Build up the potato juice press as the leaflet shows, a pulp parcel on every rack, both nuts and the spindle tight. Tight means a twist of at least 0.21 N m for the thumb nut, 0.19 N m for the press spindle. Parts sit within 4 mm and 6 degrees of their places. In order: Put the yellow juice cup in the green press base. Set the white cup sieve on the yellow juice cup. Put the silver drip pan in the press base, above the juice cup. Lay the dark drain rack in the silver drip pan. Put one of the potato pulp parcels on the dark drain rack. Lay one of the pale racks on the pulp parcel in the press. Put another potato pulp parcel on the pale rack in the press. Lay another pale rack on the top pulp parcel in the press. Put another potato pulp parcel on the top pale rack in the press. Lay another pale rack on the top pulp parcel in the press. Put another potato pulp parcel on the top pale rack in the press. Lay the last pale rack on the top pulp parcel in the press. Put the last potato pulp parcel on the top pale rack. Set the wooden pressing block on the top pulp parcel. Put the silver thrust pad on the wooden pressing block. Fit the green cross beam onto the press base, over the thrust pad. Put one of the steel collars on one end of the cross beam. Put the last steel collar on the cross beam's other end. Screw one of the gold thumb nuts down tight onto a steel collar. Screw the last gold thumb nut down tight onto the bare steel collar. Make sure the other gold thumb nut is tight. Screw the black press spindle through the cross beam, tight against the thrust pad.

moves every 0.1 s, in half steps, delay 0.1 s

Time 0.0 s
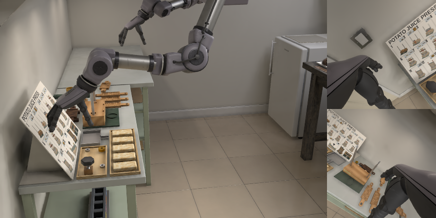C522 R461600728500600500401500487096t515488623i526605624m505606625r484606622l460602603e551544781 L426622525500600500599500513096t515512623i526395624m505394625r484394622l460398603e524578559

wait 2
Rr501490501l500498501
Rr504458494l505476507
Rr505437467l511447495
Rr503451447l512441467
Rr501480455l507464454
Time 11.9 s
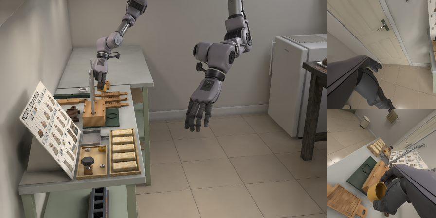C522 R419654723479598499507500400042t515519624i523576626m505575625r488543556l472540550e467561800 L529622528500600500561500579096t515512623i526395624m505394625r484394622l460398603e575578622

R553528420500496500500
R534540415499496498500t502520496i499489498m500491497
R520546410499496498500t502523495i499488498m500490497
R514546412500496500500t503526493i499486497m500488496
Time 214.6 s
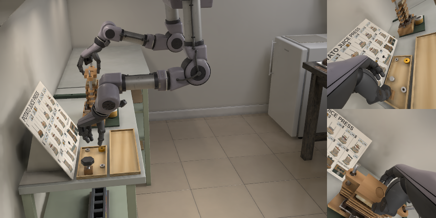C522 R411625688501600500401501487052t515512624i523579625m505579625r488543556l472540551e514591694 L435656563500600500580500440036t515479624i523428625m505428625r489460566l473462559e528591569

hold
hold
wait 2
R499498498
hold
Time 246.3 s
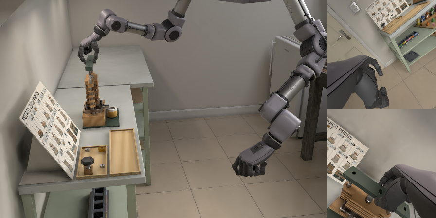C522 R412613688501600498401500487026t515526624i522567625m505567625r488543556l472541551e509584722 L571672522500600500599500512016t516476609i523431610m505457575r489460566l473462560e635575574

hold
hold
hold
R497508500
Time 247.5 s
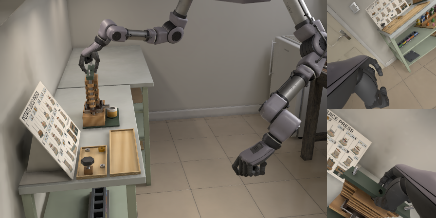C522 R411624688500600498401500487026t514526624i522567625m505567625r488543556l472541551e511585720 L571672522500600500599500512016t516476609i523431610m505457575r489460566l473462560e635575574

hold
R497500500t503523493i499488497m500489496
Rt501508498i500496499m500496499
R500498500500498500500t500499500i500501500m500501500
hold
R500500500i500501500m500501500
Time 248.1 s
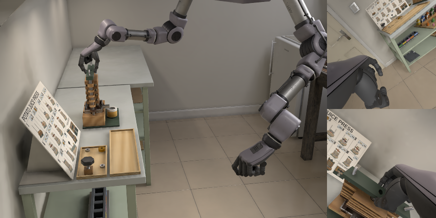C522 R411624688500600498401500486029t514524624i522568625m505568625r488543556l472541551e511585720 L571672522500600500599500512016t516476609i523431610m505457575r489460566l473462560e635575574

Rt500500499i500501500m500501500
Rt500498500i500503500m500503500
Rt500494500i501505500m500505500r500499503l500499502
Ri500504500r500499505l501498505
Rt501498500m500502500r500499505l501498506
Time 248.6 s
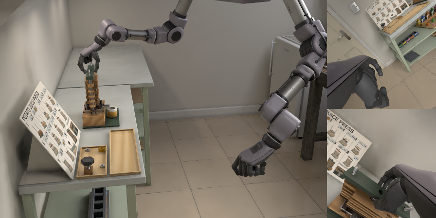C522 R411624688500600498401500486038t514520624i523573625m505573625r488542558l472540552e511585720 L571672522500600500599500512016t516476609i523431610m505457575r489460566l473462560e635575574

R500498500t501500500i500501500m500501500r500499505l500498505
R500482500t501499500i500502500m500502500r500499504l500499503
R500468500r500499504l500500502
R500464500
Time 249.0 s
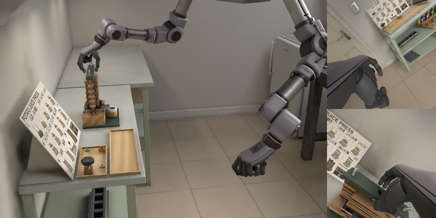C522 R411621688500600498401500486042t515518624i523575625m505575625r489541564l473537558e511585720 L571672522500600500599500512016t516476609i523431610m505457575r489460566l473462560e635575574

R500470500r500499501l500500501
R500484500
hold
hold
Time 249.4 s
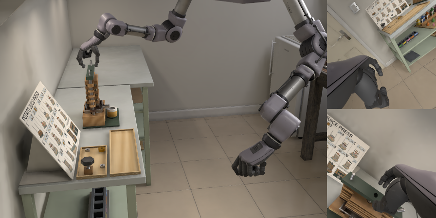C522 R411617688500600498401500486044t515518624i523576625m505576625r489540566l473538559e510584721 L571672522500600500599500512016t516476609i523431610m505457575r489460566l473462560e635575574

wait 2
Rt499499500i500502500
Rt500493501i501509501m500491497
Rt500482501i502518501m500477480
Rt500476500i502522500m500470462
Rt500478498i502519498m500480458
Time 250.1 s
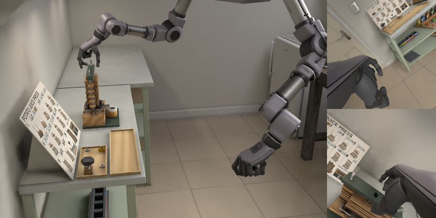C522 R411617688500600498401500486054t515505626i524591627m505557611r489540566l473538559e510584721 L571672522500600500599500512016t516476609i523431610m505457575r489460566l473462560e635575574

Ri501510498m500492475
Rm500498491
Rm500500495
hold
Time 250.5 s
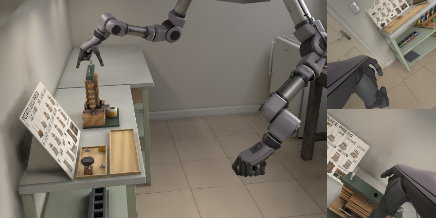C522 R411617688500600498401500486071t515488623i526605625m505543578r489540566l473538559e510584721 L571672522500600500599500512016t516476609i523431610m505457575r489460566l473462560e635575574

R500486500t500508501i500497501
R500464500t500512501i499493501
R500448500t500513501i499490501
R500454500t500511497i499490500
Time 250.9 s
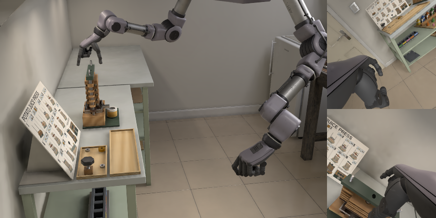C522 R411612688500600498401500486059t515498624i525599626m505544574r489540566l473538559e509584722 L571672522500600500599500512016t516476609i523431610m505457575r489460566l473462560e635575574

R500468500t500510491i499491497
Rt500510487i499491493
Rt500510488i499491489
Rt500510493i499491487
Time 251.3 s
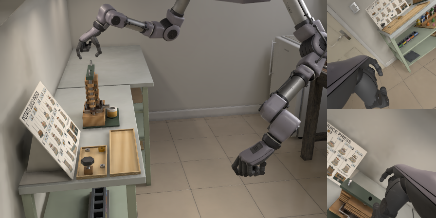C522 R411606688500600498401500486037t515512613i524585621m505544574r489540566l473538559e507582723 L571672522500600500599500512016t516476609i523431610m505457575r489460566l473462560e635575574

R500500500t500510497i499491491
Rt500507499i499491496
Rt500502499i500499500
Rt501508498i500495498m500500498r500500499l500500499
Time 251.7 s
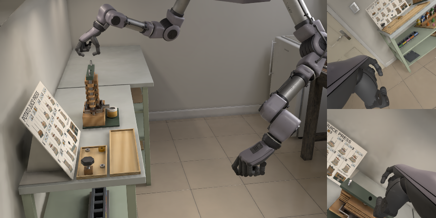C522 R411606688500600498401500486021t515523609i523573610m505544574r489540566l473538559e507582723 L571672522500600500599500512016t516476609i523431610m505457575r489460566l473462560e635575574

Rt500500499i500497500m500499500r500500501l500500501
Ri500496499m500499500r500500501l500500499
Rt500505499i499491497m500500498r500501498l500500498
Rt500499501i500499500m500501500r500501500l500500501
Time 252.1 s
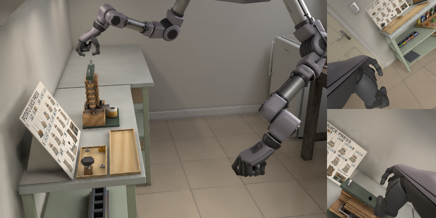C522 R411606688500600498401500486017t516524608i523569609m505543574r489540566l473538559e507582723 L571672522500600500599500512016t516476609i523431610m505457575r489460566l473462560e635575574

Rt500502500i500497500r500500499l500500501 B501499499
Rt500497501i500503502m500500502r500499501 B504496494
R500500500i500502501 B511489484
Rr500500501 B519481471
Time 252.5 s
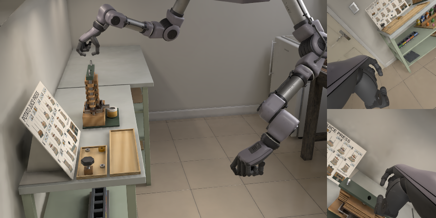C522 R410607690500600498401500487015t516526608i523567609m505544574r489540565l473538559e506582724 L569672523500600500599500511016t516476609i523431610m505457575r489460566l473462560e634575574

B527472459
B533465449
B539459440
B542455434
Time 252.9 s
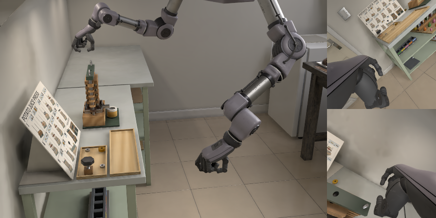C522 R399607716500600498400500500016t516525608i523568610m505543574r489540566l473538559e500583736 L534672530500600500600500499016t516476609i523431610m505457575r489460566l473462560e609575573

B545452429
B546450427
B546449426
B545450427
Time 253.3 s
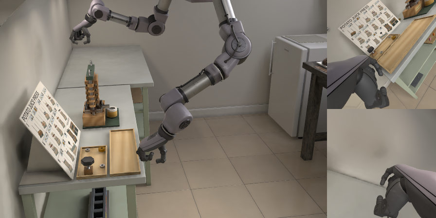C522 R387606762499600498402500520016t516525608i523568610m505543574r489540566l473538559e490582759 L482672552500600500598500478016t516476609i523431610m505457575r489460566l473462560e565575577

B543452430
B540457437
B535463445
B529470455
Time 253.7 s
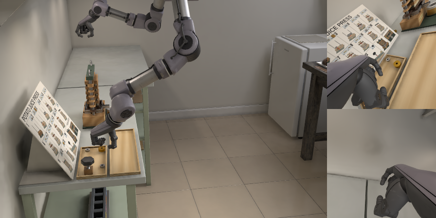C522 R386606807499600498408500539016t516525608i523568610m505543574r489540566l473538559e486582785 L437672582500600500591500459016t516476609i523431610m505457575r489460566l473462560e522575591

B523477465
B515485477
B507493489
hold
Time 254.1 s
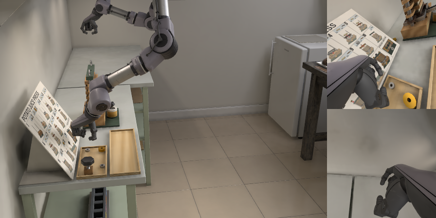C522 R388606827499600498412500547016t516525608i523568610m505543574r489540566l473538559e486582798 L418672599500600500587500451016t516476609i523431610m505457575r489460566l473462560e501575602

hold
hold
hold
hold
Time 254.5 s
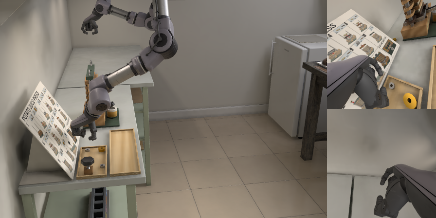C522 R388606827499600498412500547016t516525608i523568610m505543574r489540566l473538559e486583798 L418672599500600500587500451016t516476609i523431610m505457575r489460566l473462560e501575602

hold
hold
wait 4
L500526503500502500500t500498500i500502500
L501552504t500497499i500503499m500500499r500500499l500500499
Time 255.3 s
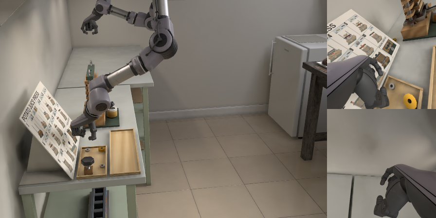C522 R388606827499600498412500547016t516525608i523568610m505543574r489540566l473538559e486583798 L418673599500600500587500451016t516476609i523431610m505457575r489460566l473462560e500575602

L500560507500502500500t500499500i500501500r500500499l500500499
L500552503500502500500t500499500i500501500
L500538500t500496499i500504499m500500498r500500498l500500499
L500524500t500501500i500500501m500500501r500500501l500500501
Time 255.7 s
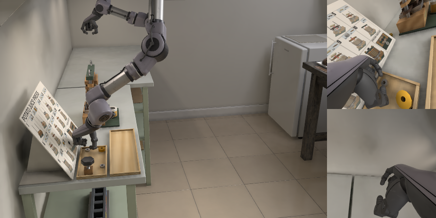C522 R388606827499600498412500547016t516525608i523568610m505543574r489540566l473538559e486583798 L418684600500600500586500450013t516473608i523434609m505457574r489460565l473462559e492580608

L503512498t500501500m500500501r500500501l500500501
L504504495i500498501
L507500492
L510500490
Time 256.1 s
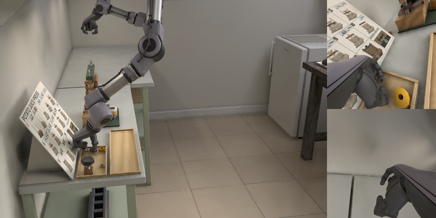C522 R388606827499600498412500547016t516525608i523568610m505543574r489540566l473538559e486583798 L419687599500600500586500449013t516473608i523434610m505457574r489460566l473462560e489581610

L510500490
L510502490
L508504494
L506504495
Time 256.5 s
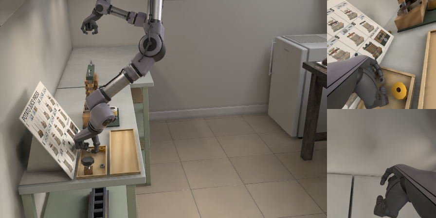C522 R388606827499600498412500547016t516525608i523568610m505543574r489540566l473538559e486583798 L421687597500600500586500449013t516473608i523434610m505457574r489460566l473462560e490580609

hold
L499502498
hold
hold
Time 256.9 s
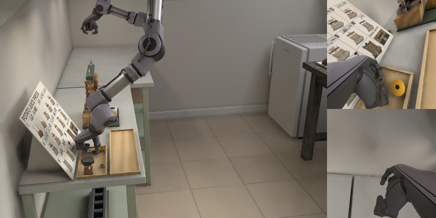C522 R388606827499600498412500547016t516525608i523568610m505543574r489540566l473538559e486583798 L421688597500600500586500449013t516473608i523434610m505457574r489460566l473462560e489580609

hold
hold
L502500499
L503500498
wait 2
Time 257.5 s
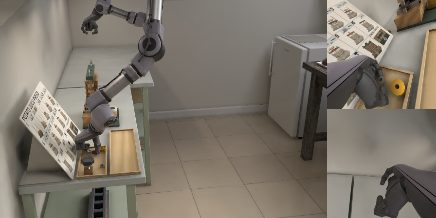C522 R388606827499600498412500547016t516525608i523568610m505543574r489540566l473538559e486583798 L422688596500600500586500449013t516473608i523434610m505457574r489460566l473462560e489580608

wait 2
L500502500
Lt500496500i500504499
Lt500495501i500505500
Lt500496500i500505500
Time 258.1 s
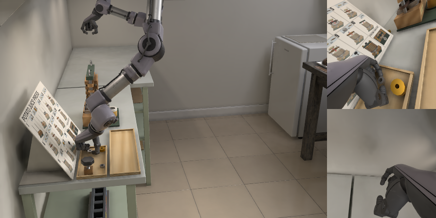C522 R388606827499600498412500547016t516525608i523568610m505543574r489540566l473538559e486583798 L422688596500600500586500449010t516471608i522436609m505457574r489460566l473462560e489580608

Lt500498500i500505500
Lt500502499i500501499
Lt501498498i500504498m500500498r500500499l500500499
L502504499t501494497i500506496m500500497r500500497l500500497
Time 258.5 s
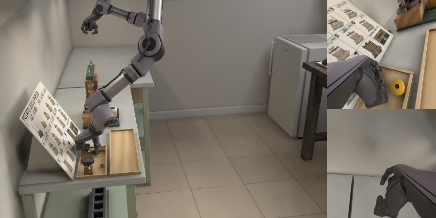C522 R388606827499600498412500547016t516525608i523568610m505543574r489540566l473538559e486583798 L422688596500600500586500449008t516471608i522439609m505457574r489460566l473462560e489580608

Lt501492497i500507496m500500497
L500504500t500491498i499508497m500500497r500500497l500500497
Lm500500497r500500497l500500498
Lm500500497l500500498
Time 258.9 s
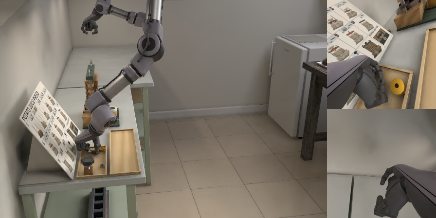C522 R388606827499600498412500547016t516525608i523568610m505543574r489540566l473538559e486583798 L422688596500600500586500450006t516469607i522440608m505456570r489460562l473462556e488580609

L501502502m500500497r500500497l500500498
hold
Lt502492497m500500497r500499497l500499498
hold
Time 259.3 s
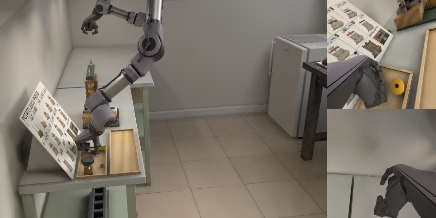C522 R388607827499600498412500547016t516525608i523568610m505543574r489540566l473538559e486583798 L422688596500600500586500449005t515469608i522440609m505456567r489460559l473462554e489580609

Lm500500497r500499498l500499498
hold
R506508491500494500500 L500498500
R516522475500484500500 L500490500m500499499r500498499l500499499
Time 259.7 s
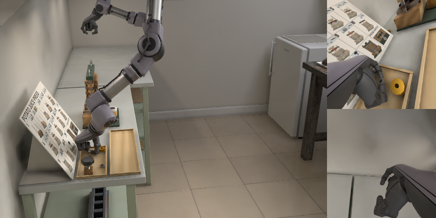C522 R388607827499600498412500547016t516525608i523568610m505543574r489540566l473538559e486583798 L422688596500600500586500450005t515469607i522440609m505456563r488458556l473461551e488580609

R526536458500476500500 L500480500
R532546449500468500500 L502472499
R534550442500464500500 L500456503
R535550444500464500500 L498432511500502500500
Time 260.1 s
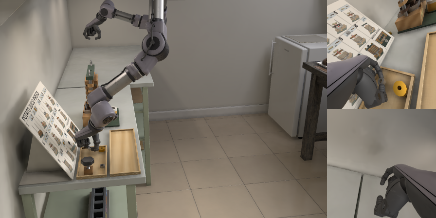C522 R394614818500600498404500529016t516525608i523568610m505543574r489540566l473538559e493585796 L422683596500600500586500450005t515468607i522440610m505455563r488457556l472460551e493579607

R535550444500466500500 L497414530500508500500
R535550444500466500500 L495414554500514500500
R530542450500470500500 L492418573501518502500
R522532463500476500500 L491422582503518500500
